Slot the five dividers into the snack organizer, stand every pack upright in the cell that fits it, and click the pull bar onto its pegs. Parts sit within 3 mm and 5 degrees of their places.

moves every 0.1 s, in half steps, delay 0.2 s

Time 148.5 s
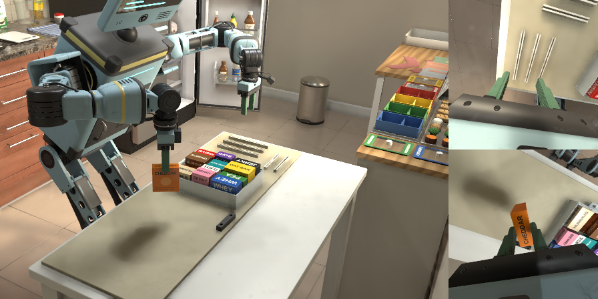C526 R466676581500600499493501600030e398618544 L531684714500600500452500412056e504623786

R533498613500536500500
R533500613503536499500
R533500613503536499500e587486550
R532500612501536498500e584480557
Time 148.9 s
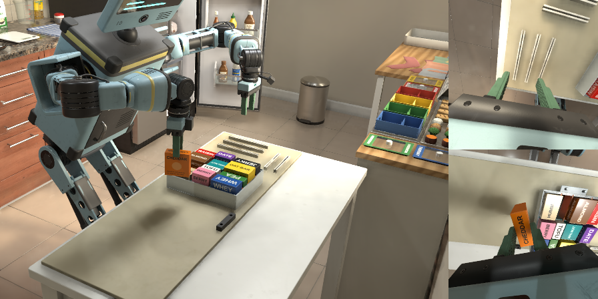C526 R473676605500600499520501598030e417615552 L531684714500600500452500412056e504623786

R530502606501534498500e580482564
R525506584500528500500
R518510558500518500500
R510506530501510498500
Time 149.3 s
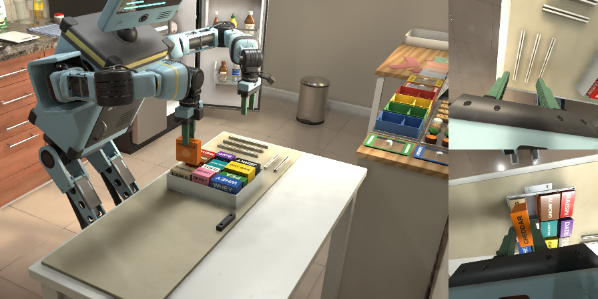C526 R478677626501600499541500591030e431612562 L531684714500600500452500412056e504623786

hold
hold
hold
R497518501
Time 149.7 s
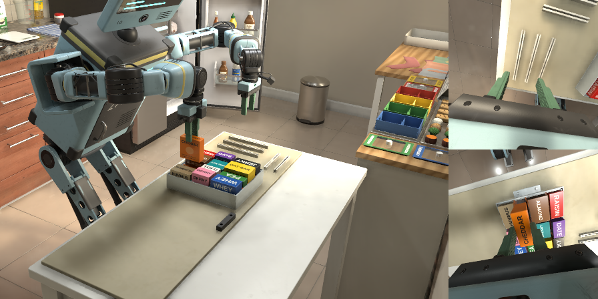C526 R480678631501600500547500588030e437612568 L531684714500600500452500412056e504623786

R496536502
R497544501
R500542500
R500538500
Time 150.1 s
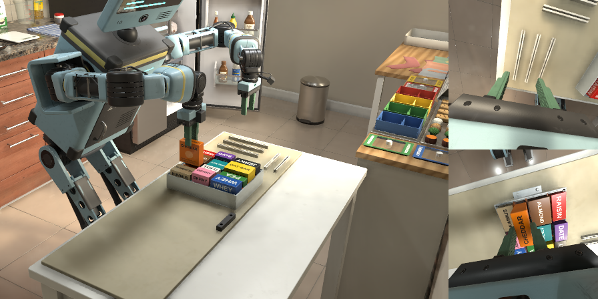C526 R480684631501600500547500588030e438615568 L531684714500600500452500412056e504623786

R500532500
R500536500
R500544500
R500542500
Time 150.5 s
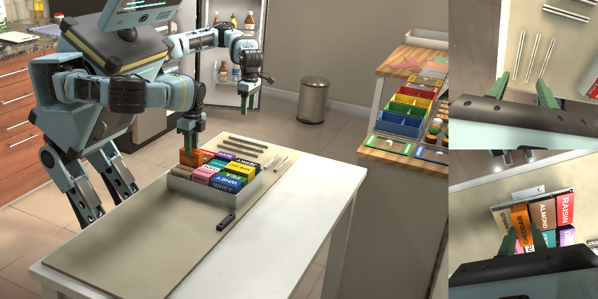C526 R480692631501600500547500588030e439620568 L531684714500600500452500412056e504623786

R500532500
R500516500
hold
hold
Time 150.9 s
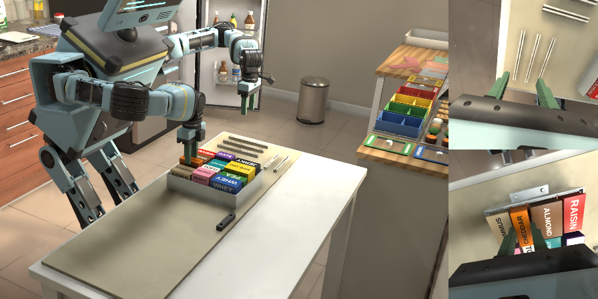C526 R480699631501600500547500588030e440624568 L531684714500600500452500412056e504623786

hold
R500500500500500500514
R500500500500500500508
hold
hold
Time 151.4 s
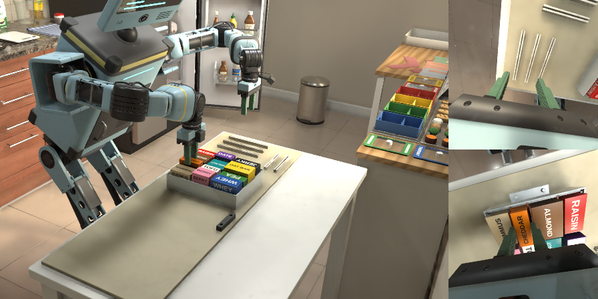C526 R480699631501600500547500588036e440624568 L531684714500600500452500412056e504623786

R501484498
R503456495e494472499
R512438477500500500540e483460489
R526436448500502500540
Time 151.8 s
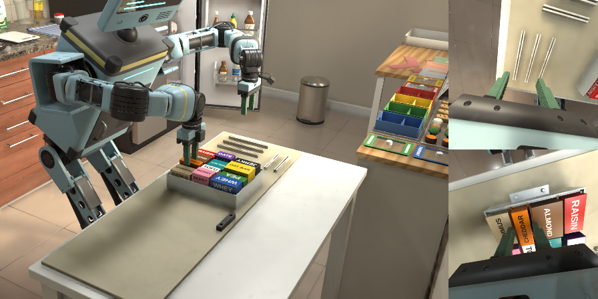C526 R480697631501600500547500588038e439622568 L531684714500600500452500412056e504623786

R538452420499502502540
R547478402499500502540
R553496392500500500540
R556502388500502500500
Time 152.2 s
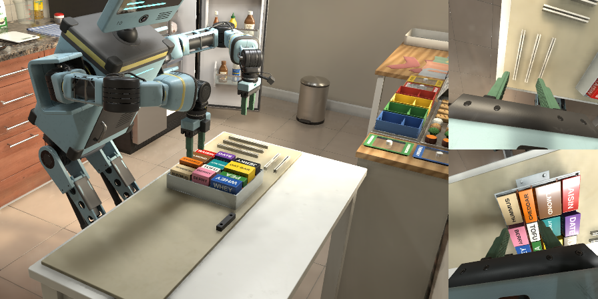C526 R486685619501600499548500588075e433617563 L531684714500600500452500412056e504623786

R554504390
R552510394500502500500e496510495
R552528398
R548552408
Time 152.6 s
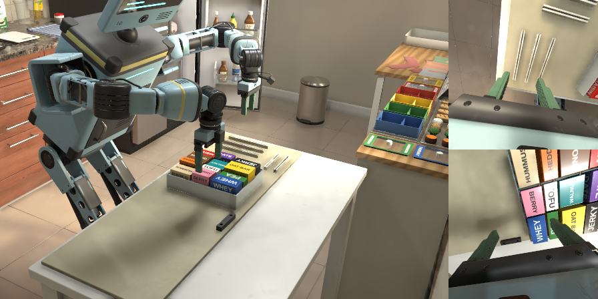C526 R498685595500600500549500587107e430621559 L531684714500600500452500412056e504623786

R542578418498502499500
R536590431
R528584447
R522566462
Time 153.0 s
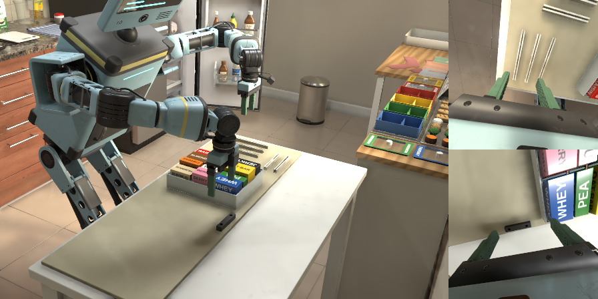C526 R508697575500600501550499587107e434630562 L531684714500600500452500412056e504623786

R514540478
hold
hold
hold
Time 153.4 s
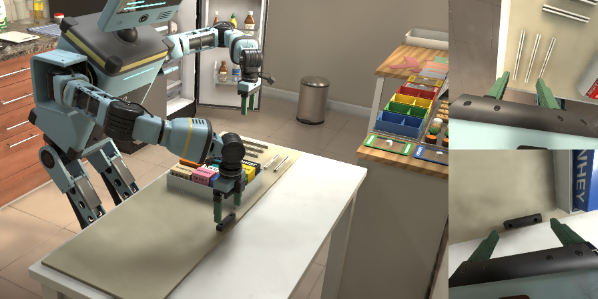C526 R512709568500600500550500587107e437637564 L531684714500600500452500412056e504623786

hold
R500516500
R499530502
R499534502500498500500
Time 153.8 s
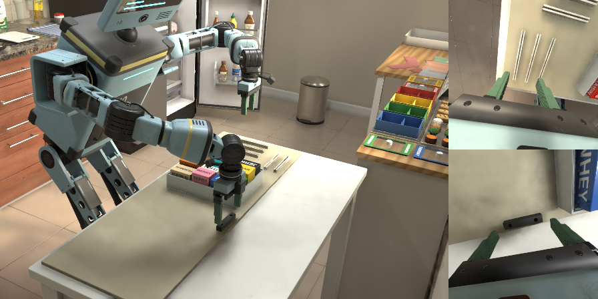C526 R512710568501600500550500587107e437637564 L531684714500600500452500412056e504623786

R500528500
R500522500
R501514498500500500471
R503506499
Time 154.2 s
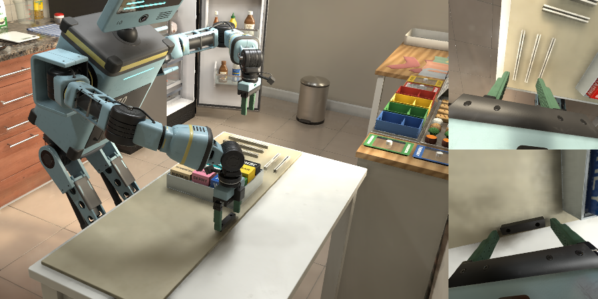C526 R512716568501600500549500587107e437641565 L531684714500600500452500412056e504623786

hold
hold
R500498500
R499476502
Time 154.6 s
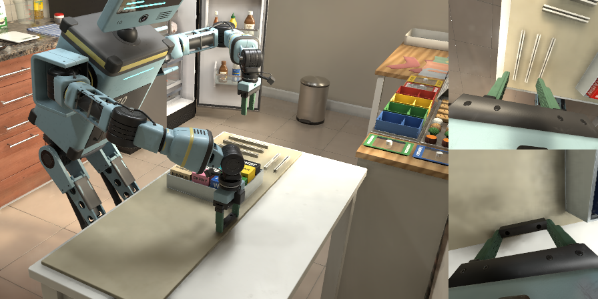C526 R512718568501600500549500587089e438641566 L531684714500600500452500412056e504623786

R497448501
R500422500
R500410500
R500404500
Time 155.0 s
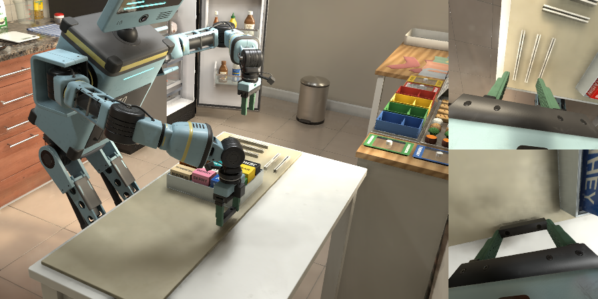C526 R512708568501600500549500587089e436636564 L531684714500600500452500412056e504623786

R498410503500496500500
R486428522500474500500e485452490
R474452545499448502500e481464488
R466476561500430500500e479482485
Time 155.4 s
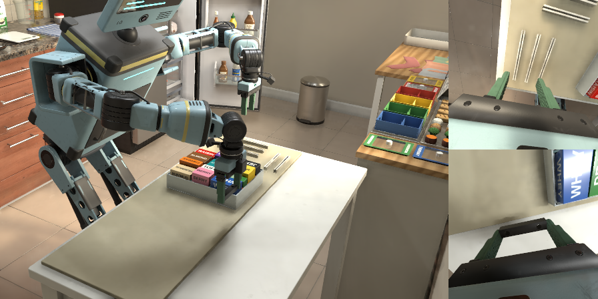C526 R511689570501600500542500591089e434626562 L531684714500600500452500412056e504623786

R465492568502420501500e482494487
R463500571501416503500e488494493
R461500570499416502500
R463498571500418500500
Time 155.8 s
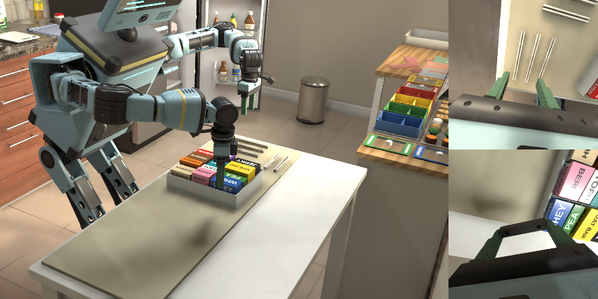C526 R504686582501600500494500600089e431623559 L531684714500600500452500412056e504623786

R461504570502418501500
R464500569502418501500
R461502570502418501500
R461500570499418502500e511494509
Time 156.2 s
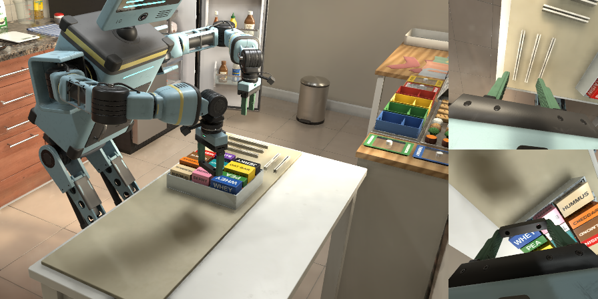C526 R496686597501600499436501577089e429622559 L531684714500600500452500412056e504622786

R462500568499418502500e514494511
R463500571500418500500e514496511
R461500570502416501500
R463496571500416500500
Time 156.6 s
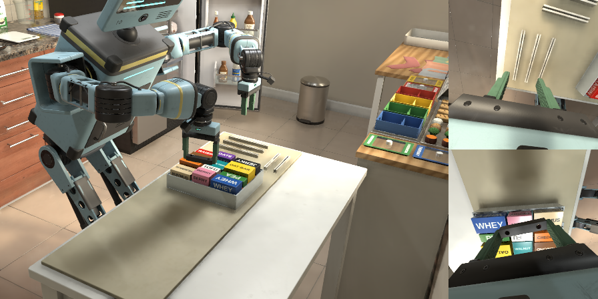C526 R486687614501600499402501518089e432622561 L531684715500600500452500412056e504623786

R463500571500416500500
R463500571502416501500
R463502571502418501500e528500527
R461502570500418500500e531494533
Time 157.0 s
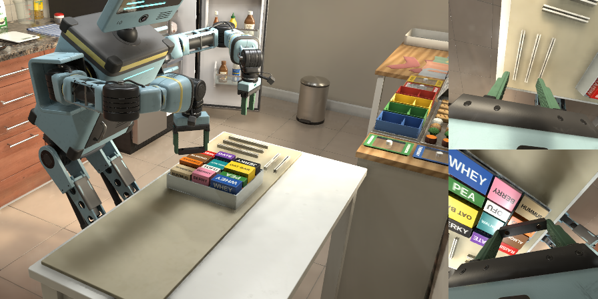C526 R478686630501600499411501455089e437623565 L531684714500600500452500412056e504623786

R463508567499420502500
R474542550501442503500
R484578530501466503500
R495578511502486501500
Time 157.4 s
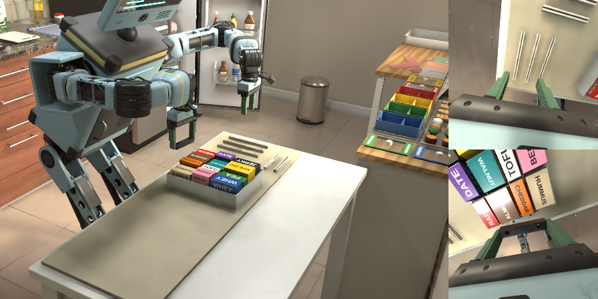C526 R470690643500600499447499415089e443624572 L531684715500600500452500412056e504623786

R499558502
R500530500
hold
hold
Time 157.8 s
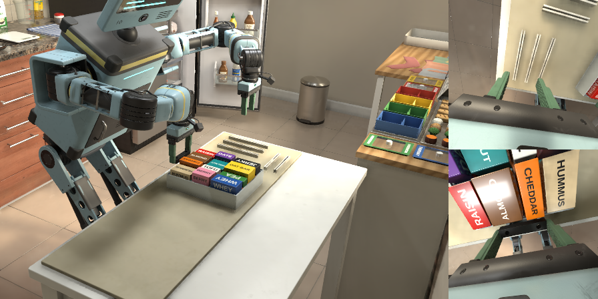C526 R470703645500600500453500412089e445632573 L531684714500600500452500412056e504623786

R500500500
R500504500498500499500
R497508501
R497510501
R499510502501500498500
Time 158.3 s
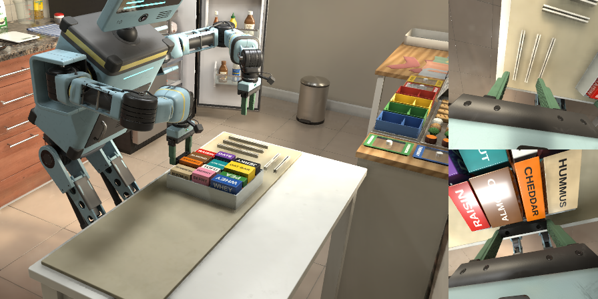C526 R469704645500600499453499412089e445633574 L531684714500600500452500412056e504623786

R500510500
R500510500
R500510500
R500510500
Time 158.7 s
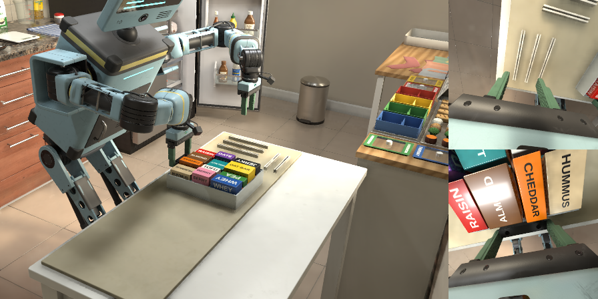C526 R469706645501600500453500412089e445634574 L531684714500600500452500412056e504623786

R500510500
R500510500
R500510500
R500512500
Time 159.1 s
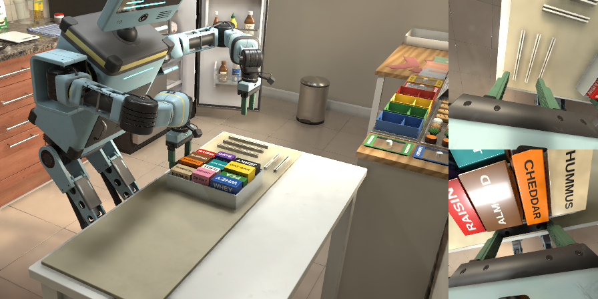C526 R469708645501600500453500412089e445636574 L531684714500600500452500412056e504623786

R500510500
R500510500
R501510498e502500501
R500512500e504500505
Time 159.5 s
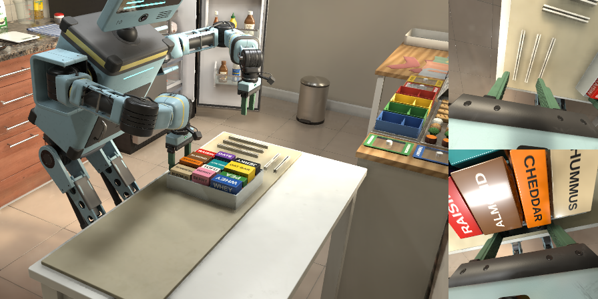C526 R469710645501600499453500412089e445637574 L531684714500600500452500412056e504623786

hold
hold
R503500499500500500500
hold
hold
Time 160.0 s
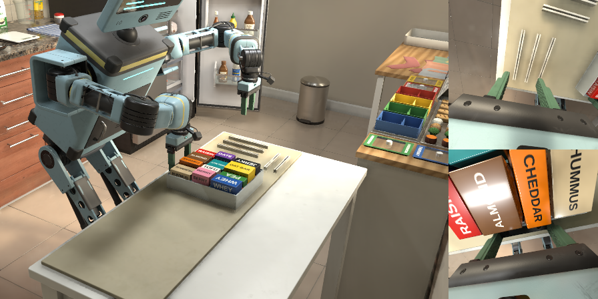C526 R469710645500600499453499412089e446636574 L531684714500600500452500412056e504623786

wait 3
R500500500 L500502500
hold
R500498500
hold
hold
R500498500500500500515
hold
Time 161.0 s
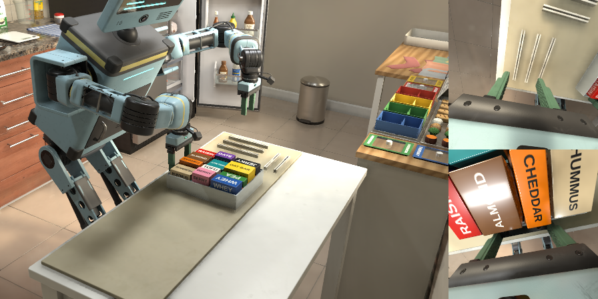C526 R469710645500600499453500412089e446636574 L531684714500600500452500412056e504623786

R500500500
hold
R500486500
R500462500
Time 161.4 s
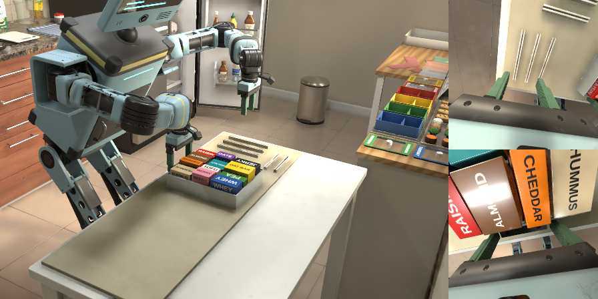C526 R469710645501600499453500412104e446636574 L531684714500600500452500412056e504623786

R499436494
R494420487
R486420465
R475434435
